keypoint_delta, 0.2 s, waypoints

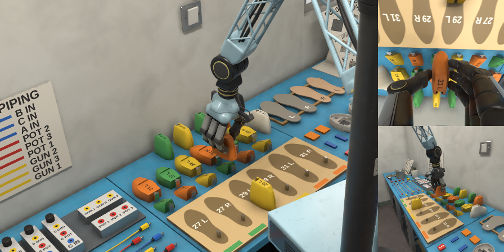R 30 928 1397, -9 99 12, -78 0 -63, 35, tips 0 -31 175, 30 24 178, 0 28 178, -30 27 178. Camera 1067, -5 53 85, 100 9 0

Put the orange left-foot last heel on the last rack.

R553499494489501489513500507t500523492i500489497m500487496r500488496
